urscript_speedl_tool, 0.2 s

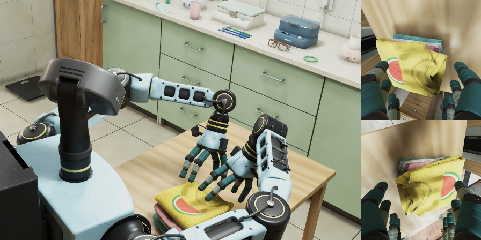R 171 848 1121, -45 89 -3, -76 -40 -52, 112, tips 19 -64 132, 19 65 132, -19 64 132, -19 -65 132. L 122 847 1188, -19 89 -40, 76 40 52, 110, tips 19 64 131, 19 -62 132, -19 -63 132, -19 63 132. Base. Camera 1766, 3 49 87, 100 -7 0

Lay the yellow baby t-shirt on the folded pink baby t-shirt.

speedl(in_tool([0.000, 0.000, 0.000, 0.05, -0.02, -0.02]), a=5) # right
rq_move(0) # right
set_thumb([0.000, 0.000, 0.000]) # right
set_index([0.000, 0.000, 0.000]) # right
set_middle([0.000, 0.000, 0.000]) # right
set_ring([0.000, 0.000, 0.000]) # right
speedl(in_tool([-0.001, 0.002, -0.001, -0.04, 0.01, 0.01]), a=5) # left
rq_move(0) # left
set_thumb([0.000, 0.000, 0.000]) # left
set_index([0.000, 0.000, 0.000]) # left
set_middle([0.000, 0.000, 0.000]) # left
set_ring([0.000, 0.000, 0.000]) # left
set_base([0.000, 0.000, 0.00])
